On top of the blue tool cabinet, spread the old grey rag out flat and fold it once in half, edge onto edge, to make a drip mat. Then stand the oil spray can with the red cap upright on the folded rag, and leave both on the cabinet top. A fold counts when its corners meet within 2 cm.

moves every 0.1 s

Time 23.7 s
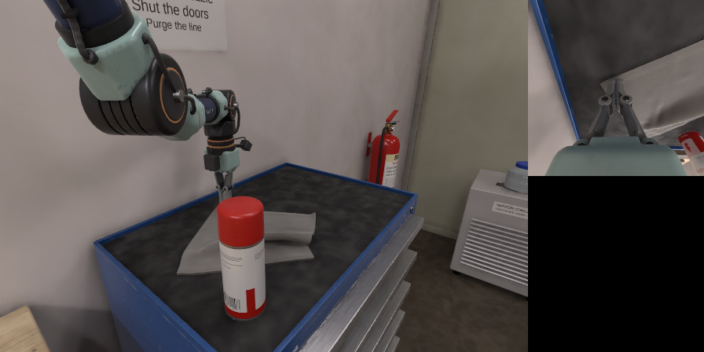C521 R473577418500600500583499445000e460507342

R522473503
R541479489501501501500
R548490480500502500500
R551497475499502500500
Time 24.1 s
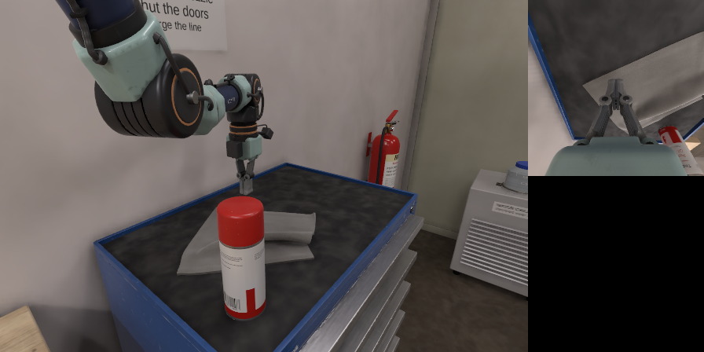C521 R490569413500600500582500443000e466507341

R552498475500502500500
R549499475500502500500
R546500476499502499500
R537499482
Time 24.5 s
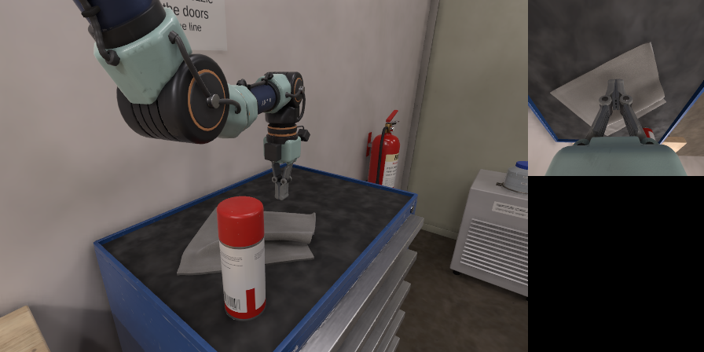C521 R511569404500600500581500441000e473508337

R524499488500501500500
R511500493
R504500498
hold
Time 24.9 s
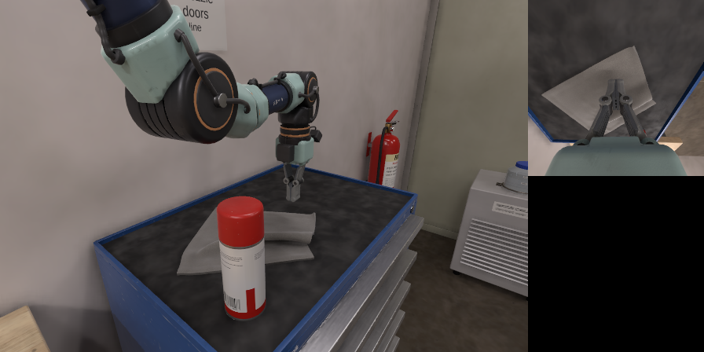C521 R515569402499600500580501441000e476507336

hold
R506512500
R513523500
R513525500
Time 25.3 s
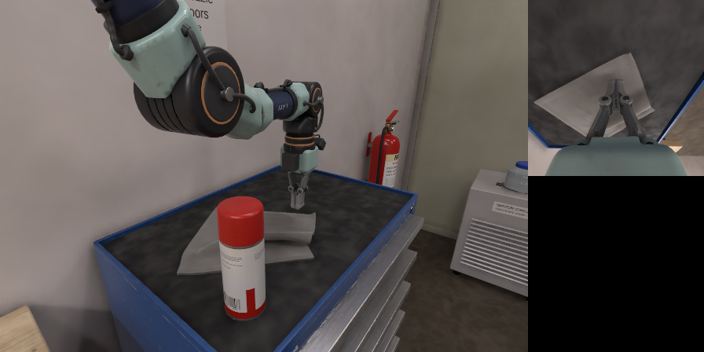C521 R519575402499600500580500441000e478506338

R510523501
R505520502
R502516504
R498509513500498499500
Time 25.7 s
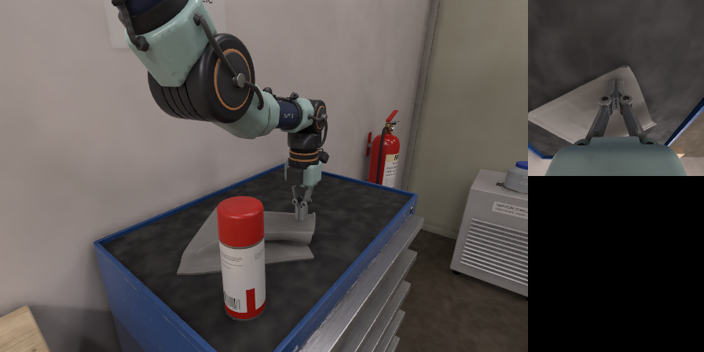C521 R520583403499600500581500441000e481503341

R497503523501495499500
R495502531504493497500
R496501534507492495500
R495498531508493496500
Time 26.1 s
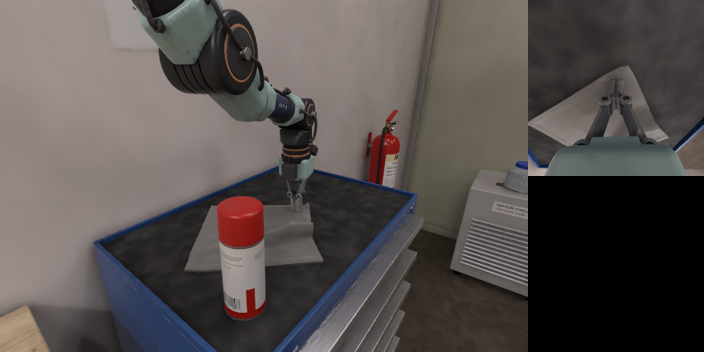C521 R518582417504600506586500449000e482495350

R497493521505495497514
R496483506498498501510
R495473493492500505521
R492471481493500505500
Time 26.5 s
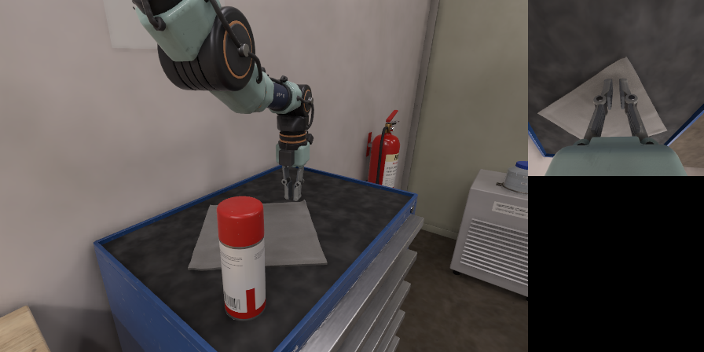C521 R516574418501600502588500452014e481494352

R487472474496499503500
R482475466498498501504
R478478462499496500500
R474482456499494501503
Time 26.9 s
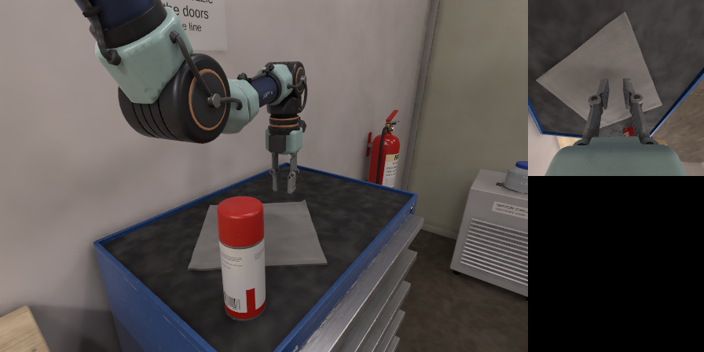C521 R509563403501600501590500456025e474508337

R473483455499493501500
R474482456499493500500
R474483456500494499500
R475483458503494498505
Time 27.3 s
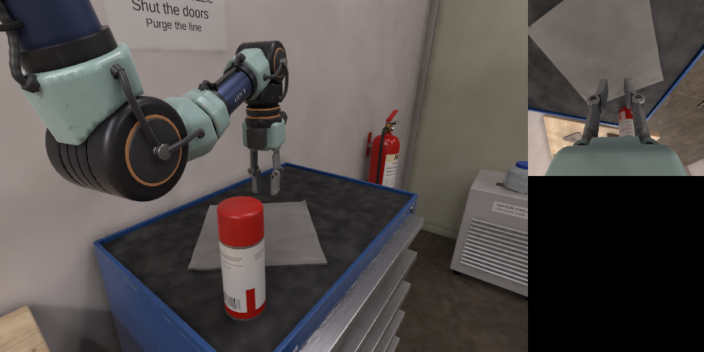C521 R498555384502600503594499465028e464517319

R476484460505494497500
R480487467505495497500
R485491476504496498500
R492494486
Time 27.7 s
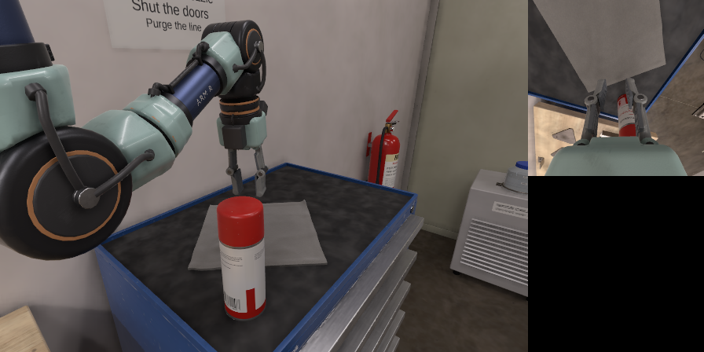C521 R491550371506599511596498471031e455520302

hold
hold
hold
R508503499498489499500
